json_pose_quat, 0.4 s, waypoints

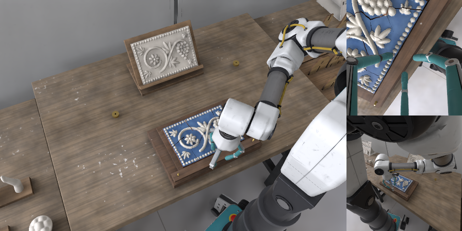R 242 -19 59, 6 -4 -100, -96 29 -7, 48, tips 0 -35 200, 24 15 199, -24 15 199. Base. Camera 26 398 997, 40 -37 -84, -68 -73 0
{"arm": {"position": [0.242, -0.019, 0.059], "rotation": [0.012, -0.597, 0.802, -0.035], "gripper": 0.048, "thumb": [0.000, -0.035, 0.200], "index": [0.024, 0.015, 0.199], "middle": [-0.024, 0.015, 0.199]}, "base": [0.000, 0.000, 0.000]}

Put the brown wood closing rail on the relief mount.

{"arm": {"position": [0.242, -0.020, 0.067], "rotation": [0.011, -0.597, 0.802, -0.028], "gripper": 0.051, "thumb": [0.000, -0.032, 0.200], "index": [0.026, 0.015, 0.199], "middle": [-0.027, 0.016, 0.200]}}
